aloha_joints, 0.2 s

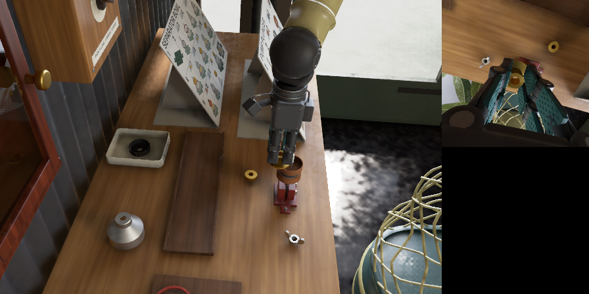R joints 137 -2 46 95 -36 -57 64, 677 146 972, 1 1 -100, -8 -100 -2, 20. Torso joints 530. Base. Camera 801 801 1585, 0 -74 -68, -100 -1 1
[2.386, -0.030, 0.808, 1.660, -0.625, -0.989, 1.120, 0.18, 0.530, 0.000, 0.000, 0.000]

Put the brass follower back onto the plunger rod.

[2.432, 0.026, 0.795, 1.771, -0.635, -0.962, 1.133, 0.11, 0.530, 0.000, 0.000, 0.000]
